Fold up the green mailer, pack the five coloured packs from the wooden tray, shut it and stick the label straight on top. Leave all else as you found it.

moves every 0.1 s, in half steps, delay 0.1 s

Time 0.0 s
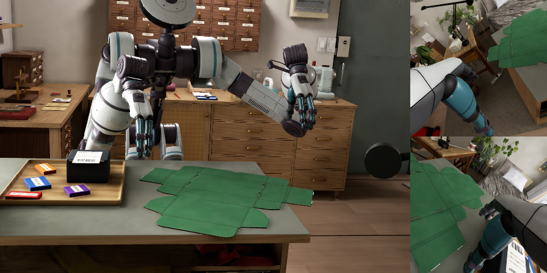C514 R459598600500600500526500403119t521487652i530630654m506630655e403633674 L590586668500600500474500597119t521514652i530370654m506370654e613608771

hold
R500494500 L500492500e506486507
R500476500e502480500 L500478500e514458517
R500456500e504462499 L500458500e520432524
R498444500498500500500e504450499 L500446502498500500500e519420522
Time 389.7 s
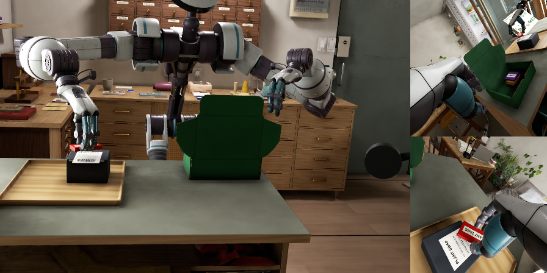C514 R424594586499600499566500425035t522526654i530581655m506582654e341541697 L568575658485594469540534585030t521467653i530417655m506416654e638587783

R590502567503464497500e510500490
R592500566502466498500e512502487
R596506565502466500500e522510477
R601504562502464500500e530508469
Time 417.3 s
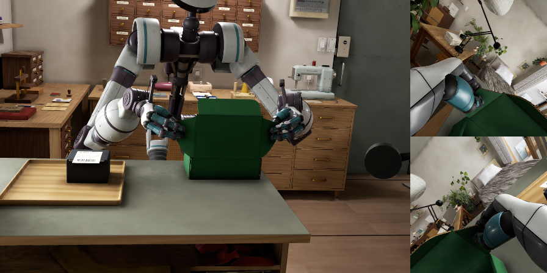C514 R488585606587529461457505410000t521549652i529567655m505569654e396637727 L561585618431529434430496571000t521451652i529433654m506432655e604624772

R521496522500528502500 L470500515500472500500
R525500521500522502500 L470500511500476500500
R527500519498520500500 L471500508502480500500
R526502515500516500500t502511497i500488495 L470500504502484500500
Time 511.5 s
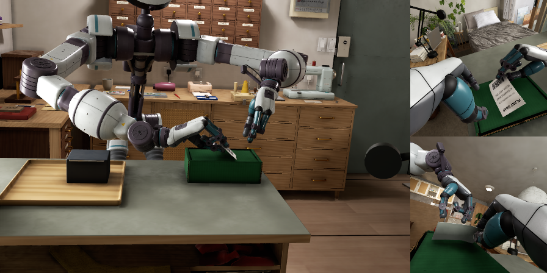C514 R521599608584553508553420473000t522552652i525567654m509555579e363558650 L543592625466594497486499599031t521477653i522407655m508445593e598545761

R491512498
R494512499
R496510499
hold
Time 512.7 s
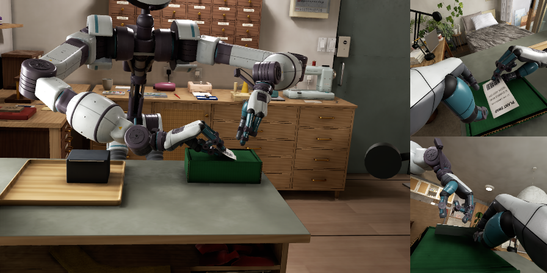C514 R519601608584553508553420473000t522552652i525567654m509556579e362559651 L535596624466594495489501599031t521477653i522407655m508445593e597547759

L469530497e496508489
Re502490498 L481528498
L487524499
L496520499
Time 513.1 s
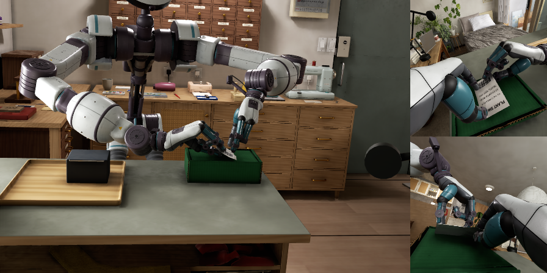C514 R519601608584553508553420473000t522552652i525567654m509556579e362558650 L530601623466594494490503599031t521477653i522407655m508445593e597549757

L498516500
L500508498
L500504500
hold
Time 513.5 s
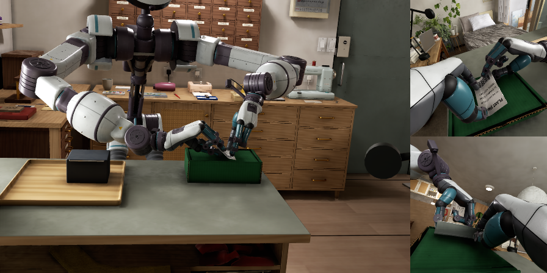C514 R519601608584553508553420473000t522552652i525567654m509556579e362558650 L530603623466594494490502599031t521477653i522407655m508445593e596550757

Li499499500
hold
L500502498
L500506498
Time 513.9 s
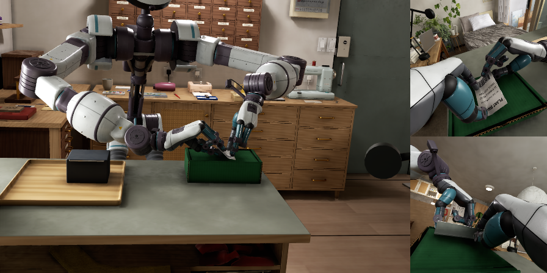C514 R519601608584553508553420473000t522552652i525567654m509556579e363558650 L530603623466594494490503599031t521478653i522407655m508445593e596550757

L500508500
L500510500
Lt500499500
L502510500
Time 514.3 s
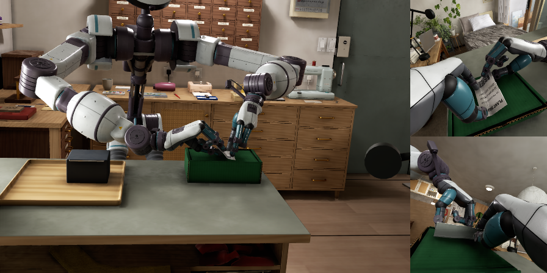C514 R519601608584553508553420473000t522551652i525567654m509556579e363558650 L530604623466594494490503599031t522478653i522407654m508445593e596550757

hold
hold
R503496497t501504499i500496499
R505494495t500501500i500500501
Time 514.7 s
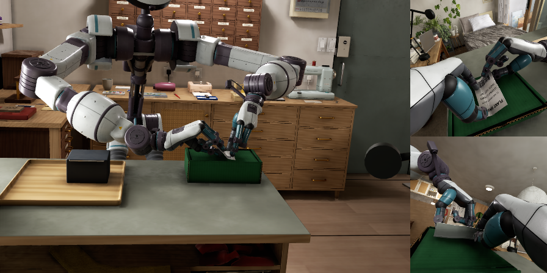C514 R519601608584553508553420473000t522551652i525567654m509556579e363558650 L530604623466594494490503599031t522477653i522407654m508445593e596550757

R507492494t500499500i500501500
R505494495 L500510500
R503494495t500500499i500501499
Rt500500499i500502500 Lt498500500
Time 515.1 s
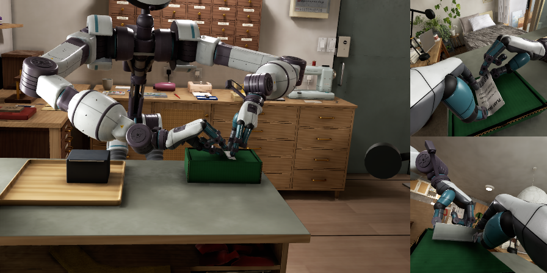C514 R520600607584553508553420473000t522548653i525568654m509556579e364557650 L530604623466594494490503599031t522477653i522407654m508445593e596550757

R493498497t500497499i500505500 Lt498500501
R485500497
R481500496t499498499i499502500
R480500494
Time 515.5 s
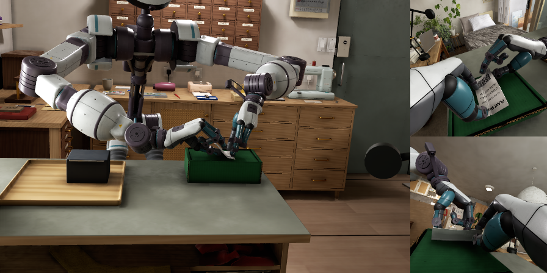C514 R518599607584553508553420473001t523543652i525572654m509556579e362557650 L530604623466594494490503599030t522476654i521406655m508445593e596550757

R480500494t498502499
R476500495t498503499
R471496496t498504499 Lt497502499
R466488493 Li500501500
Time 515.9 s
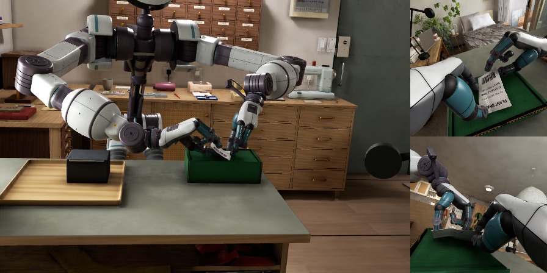C514 R513599607584553508553420473000t521545652i524572654m509556579e358556651 L530604623466594495490502599030t522477654i521407655m508445593e596550756

R470470494
R477454497 Lt497501499
R485450499t500501501 Lt497501500
R491460498
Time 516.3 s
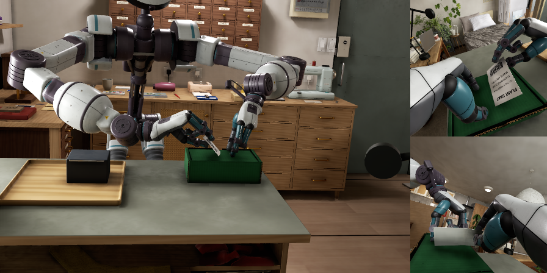C514 R508590606584553508553420473000t521546651i524572654m509556579e352551651 L530604623466594494490503599031t521478653i522407655m508445593e596550757

R496480499t500500501
hold
R500502500
Rt501499500
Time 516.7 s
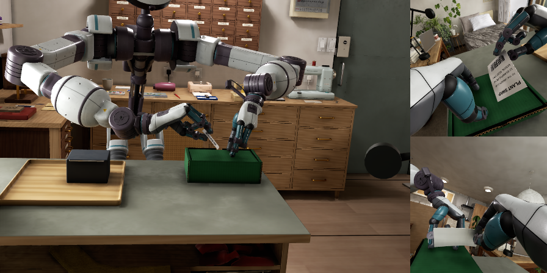C514 R507588606584553508553420473000t521547652i524572654m509556579e351549651 L530604623466594494490503599031t521477653i522407655m508445593e596550757

hold
hold
hold
hold
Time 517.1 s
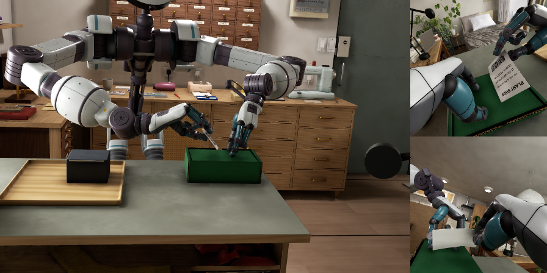C514 R507588606584553508553420473000t522546652i524572654m509556579e351549651 L530604623466594494490503599031t521477653i522407655m508445593e596550757

hold
L504494501
L511478504
L528466506499500504500t499500500
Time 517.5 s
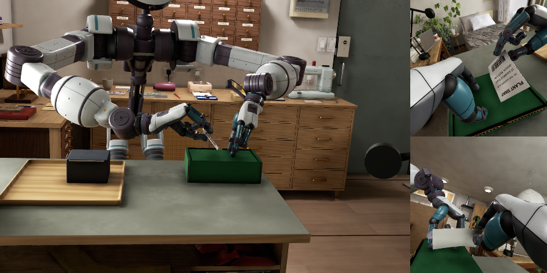C514 R507588606584553508553420473000t522546652i524572654m509556579e351549651 L531602623466594494490502599031t519478653i522407655m508445593e597550757

R502500500 L541464510498500509500t502499500
R513502501504498501500 L543472511498500511500
R525506501508494500500t501499499 L533478509500500508500
R533510499512492499500 L519488504
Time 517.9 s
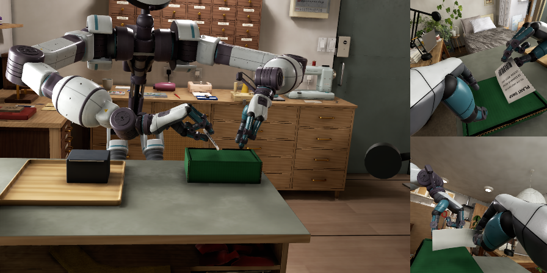C514 R510588606584553511554421472000t522546652i524572654m509556579e354548650 L539596626461592493490503599031t521477653i522407655m508445593e599548763

R533512499512492499500 L506498501500500502500
R531512502512494499500
R531510502512494497500e543494493
R531510503512492499500t500500501e547494492 L500498500
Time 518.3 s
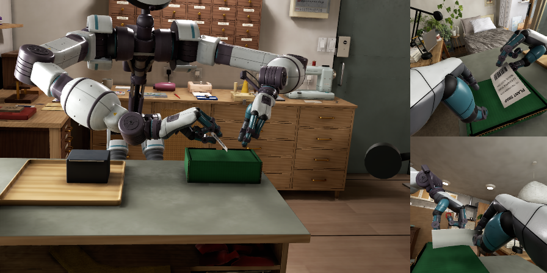C514 R516591606584551520555423467000t522545651i524572654m509556578e363547648 L539595626460591493490503599031t521477653i522407655m508445593e599548763

R533506503510492500500e549496491
R531512502510494500500e542502495
R527508500508496498500t499501500
R516506501506496499500
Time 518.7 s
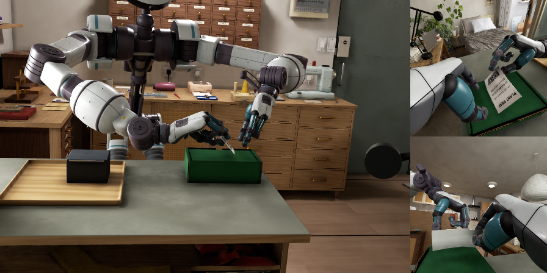C514 R522592607583548528556425465000t522545652i524572654m509556578e372547647 L540595625460591493490503599031t521477653i522407655m508445593e599548763

hold
R500500500500500500500
hold
hold
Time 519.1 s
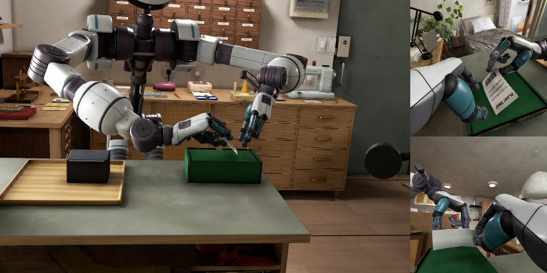C514 R523592607583548529556425465000t521545652i524572654m509556578e373547647 L539595626460591493490503599031t521477653i522407655m508445593e599548763

hold
R500506502500502502500t500501500 Lt500498500i500502500
R501512504501502506500 Lt500495500i500505500
R501518504500504508500 Lt500492500i501508500
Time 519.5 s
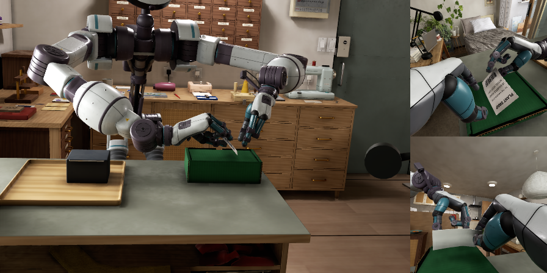C514 R523594608582549529557426464000t522546652i524572654m509556578e373547647 L540595626460591493490503599028t521476653i522409655m508445593e599548763

R501516504 Lt500490500i501510500
R497516503501502504500 Lt500489500i501511500
R492514500500500502500 L498498500t500490500i501511500
R489514498t500499500 L491490506500496500500t500492500i500505500
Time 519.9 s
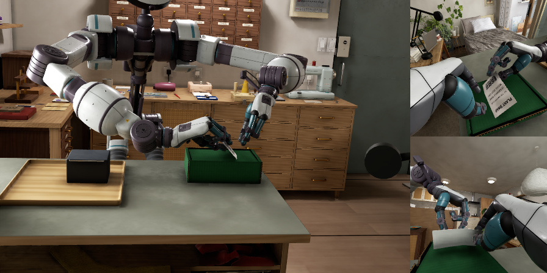C514 R522597608581552528559428463000t522546652i524572654m509556578e372547647 L539595626460591493490503599010t521464653i523421655m508445593e599548763

R489516498 L482480512500492500500t500497500i500504500
R494514499 L474480512500492500500t500501500i500501500e503486503
R496510499 L467486509t501495498i501508498m500501499
R498508498 L462496504t500499500i500501500m500501500
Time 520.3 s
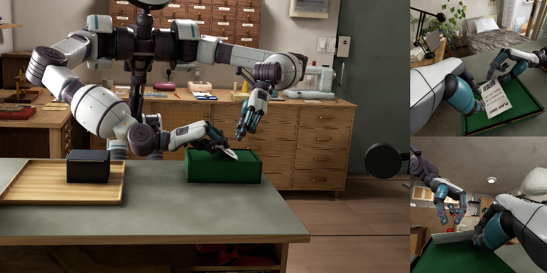C514 R521600608581552528559428463000t522545652i524572654m509556578e371549647 L534592628460591491485503599004t521460653i524426655m508445593e599546764

R498508498 L463500500t500498499i500502499
L465504501500500500500t501493498i501507498m500500497
R498502500 L470502502t502485495i503515495m500501496
L480500502t501485495i502515495
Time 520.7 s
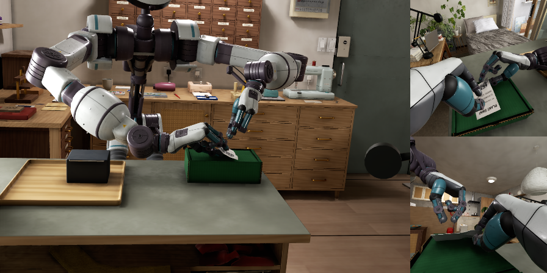C514 R521601607581552528559428463000t522545652i524572654m509556578e371549648 L528592628460591491485503599000t523452651i525434652m508446590e598547762

Rt501499500 Lt500490497i501508497m500500496
Lt499508503i498491503m500499504
Li498490503m500500503
Lm500500503
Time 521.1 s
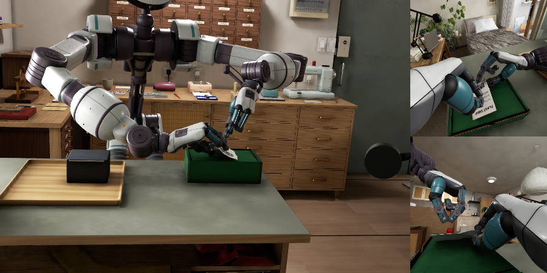C514 R520601608581552528559428463000t522545652i524572654m509556578e371549648 L526592628460591491485503599000t522455652i524429654m508446591e598547761

Lt500503501m500499502
Rt500501501
L496512501
L491524498
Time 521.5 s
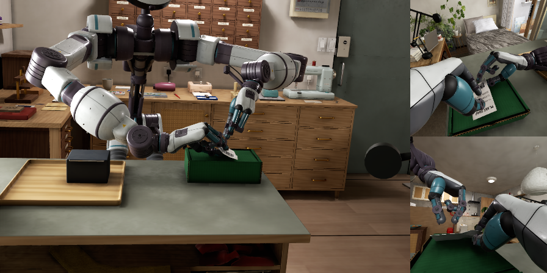C514 R520601608581552528559428463000t522545653i524572654m509556578e371549648 L526593628460591491485503599002t521458653i524426655m508445593e598547761

L487532499
Rt499500500 L489528496
Rt499500499 L489522498
L492516500
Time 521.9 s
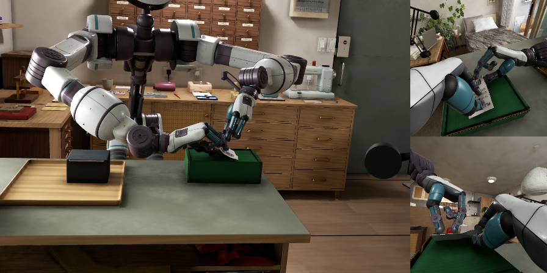C514 R520601608581552528559428463000t522545653i524572654m509556578e371549648 L524598628460591492485503599002t521458653i524426655m508445593e597550760

L492512500
Rt499499500 L492512500e499498494
L491510498
Rt500499500 L492510500
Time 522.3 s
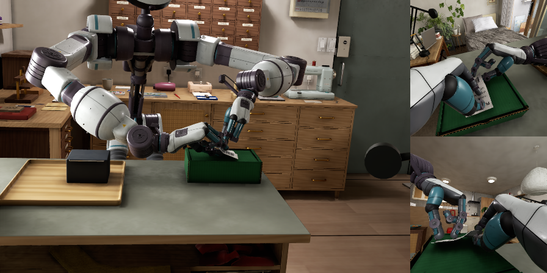C514 R520601608581552528559428463000t521545652i524572654m509556578e371550648 L522601628460591492485503599002t521458653i524426655m508445593e597550759

L490510500
L492512500
L494508499
hold
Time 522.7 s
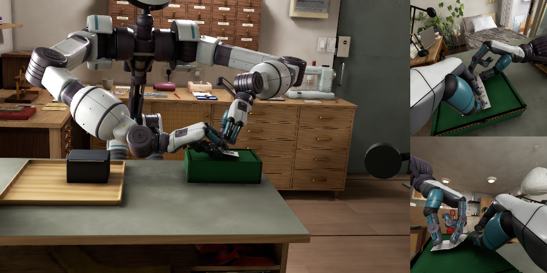C514 R520601608581552528559428463000t521544652i524572654m509556578e371549648 L521603627460591491485503599002t521458653i524426655m508445593e597551758

hold
Rt500501500
Rt501501500
L500504500
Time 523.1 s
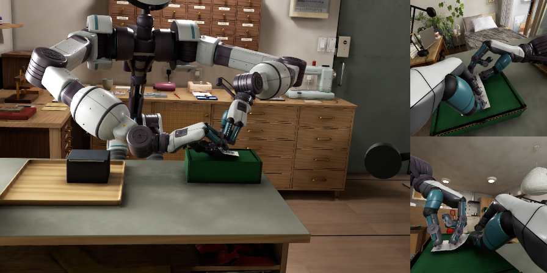C514 R520601608581552528559428463000t521545652i524572654m509556578e371549648 L520603627460591491485503599002t521458653i524426655m508445593e597551758

L500508500
L500510500
L502510500
hold
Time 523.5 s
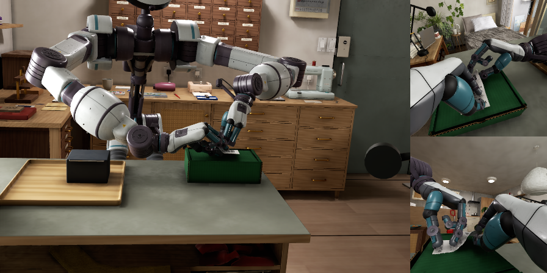C514 R520601608581552528559428463000t522545652i524572654m509556578e371549648 L521604627460591491485503599002t522458653i524426655m508445593e597552758

hold
Lt499500500
hold
Lt498500500
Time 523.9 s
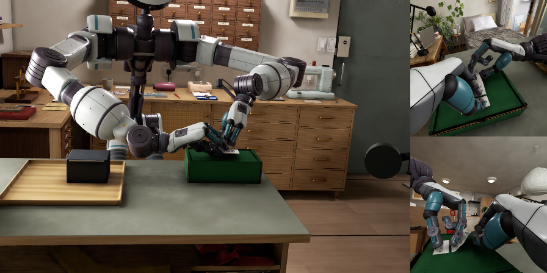C514 R520601608581552528559428463000t522545652i524572654m509556578e371549648 L521604628460591492485503599002t522458653i524426655m508445593e597552758

hold
hold
R501500496 Li500499500
R502502491
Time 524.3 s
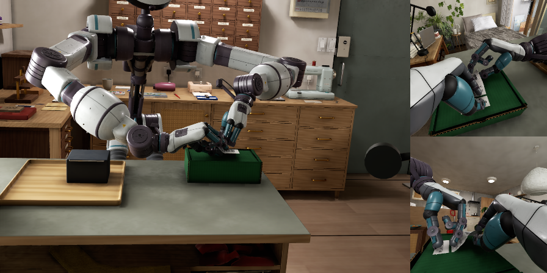C514 R520601608581552528559428463000t522545652i524572654m509556578e371549648 L521604628460591492485503599002t522458653i524426655m508445593e597552758

R504502489 Lt497501500
R504502489t499500500
R502500489t499501500
R501498487
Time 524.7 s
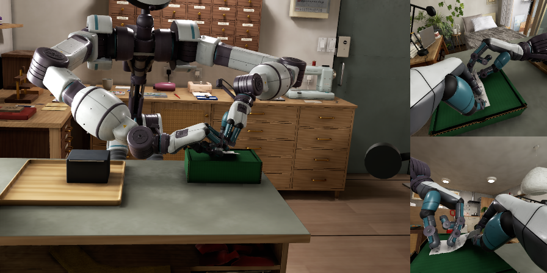C514 R521601606581552528559428463001t523543653i524572654m509556578e373549647 L521604627460591492485503599002t522458653i524425655m508445593e597552758

R501498487
R501500487t498503499
Rt498504499 Lt498503501
R499500494
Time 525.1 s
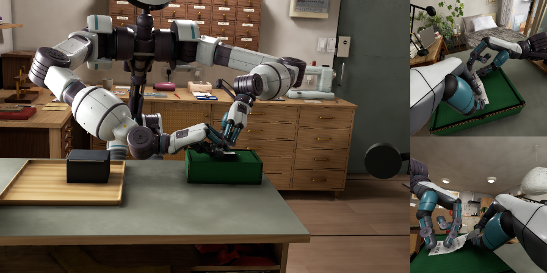C514 R521601604581552528559428463000t522543653i524572654m509556578e374549647 L521604627460591491485503599001t521456653i524425655m508445593e597552758

Rt498504499
Lt499504501
hold
Lt499505501
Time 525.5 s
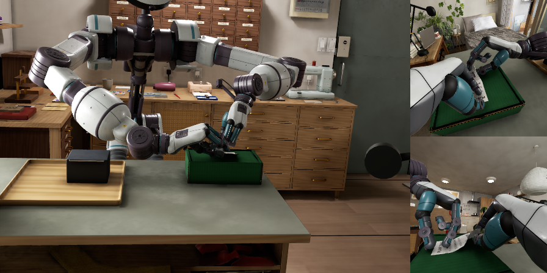C514 R521601604581552528559428463000t521547652i524572654m509556578e374549647 L521604627460591491485503599001t521457653i524425655m508445593e597552758

hold
R502502500
Rt501500500 Lt499505501
Rt501499500
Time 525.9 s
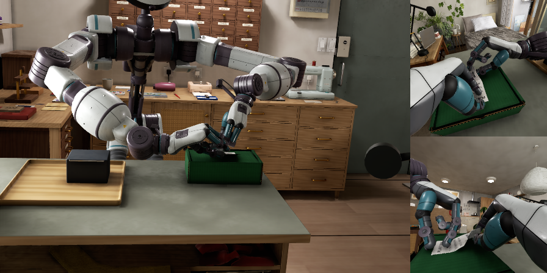C514 R521601604581552528559428463000t521547652i524572654m509556578e374549647 L521604627460591491485503599001t521457653i524425655m508445593e597552758

Lt499506501
hold
Rt501499500
Rt501499500
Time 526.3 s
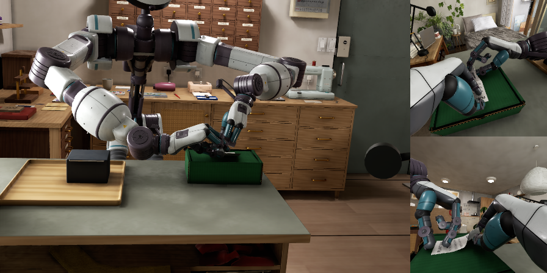C514 R521601604581552528559428463000t521546652i524572654m509556578e374549647 L521604627460591491485503599002t521458653i524425655m508445593e597552758

Rt501499500
hold
Rt500499500
Lt499506502
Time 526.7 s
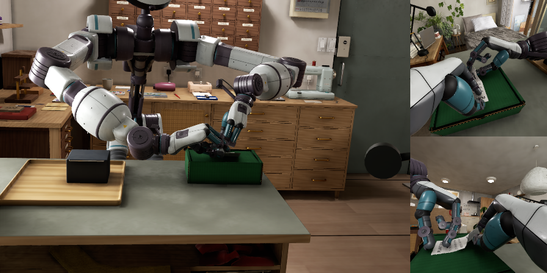C514 R521601604581552528559428463000t522545652i524572654m509556578e374549647 L521604627460591491485503599002t521458653i524425655m508445593e597552758

L498508502
hold
R499500496 L498510502
R498502492 Lt499506501
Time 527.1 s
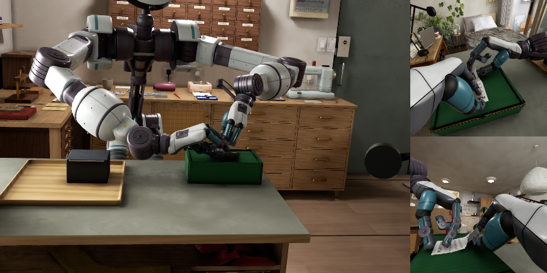C514 R521601604581552528559428463000t522545652i524572654m509556578e374549647 L521604627460591491485503599002t521458654i524425655m508445593e597552758

R496502491t500500501
R496502491 Lt499507501
hold
hold
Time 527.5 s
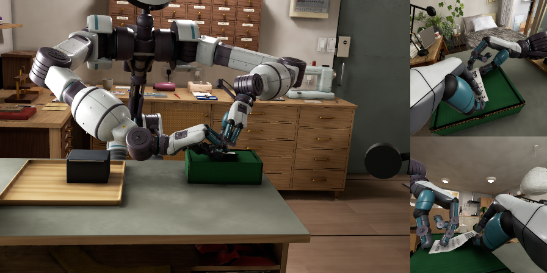C514 R521601602581552528559428463000t522543653i524572654m509556578e375549647 L521604627460591491485503599002t522458653i524425655m508445593e597552758

Rt500502499
hold
hold
Rt499502499
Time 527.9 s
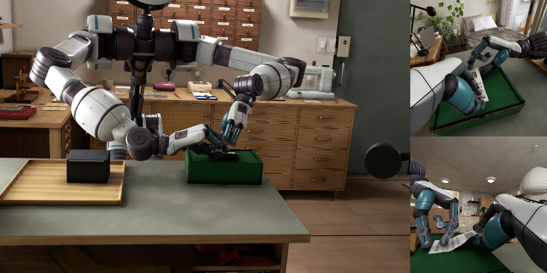C514 R521601602581552528559428463000t523544653i524572654m509556578e375549647 L521604627460591491485503599002t522458653i524425655m508445593e597552758

L496510501t498507501
L496512501
Rt498503499 L498514500
R499500494
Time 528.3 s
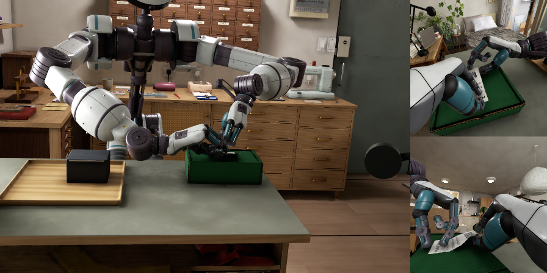C514 R521601602581552528559428463000t522544653i524572654m509556578e375549647 L521604627460591491485503599002t521458653i524425655m508445593e597552758

R500500490
R499500488
R499500488e508492498 Lt498507502
Rt498504499 Li500500501
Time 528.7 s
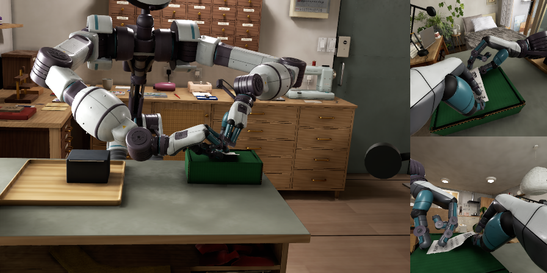C514 R521601601581552528559428463001t523543653i524572654m509556578e376549647 L521604627460591491485503599002t522458653i524425655m508445593e597552758

R498498492t497505499
R499500494
Rt498504499 Lt498508501
Li500500499
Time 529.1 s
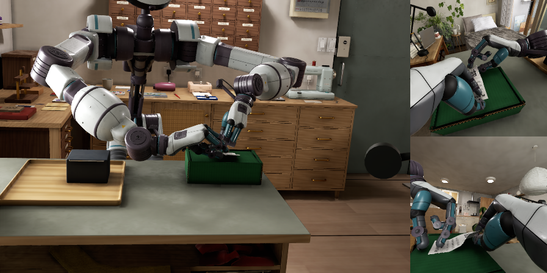C514 R520601600581552528559428463000t520547652i524572654m509556578e376548647 L521604627460591491485503599002t522458653i524425656m508445593e597552758

hold
Rt500501499
R502502498t501500500
Rt501499500
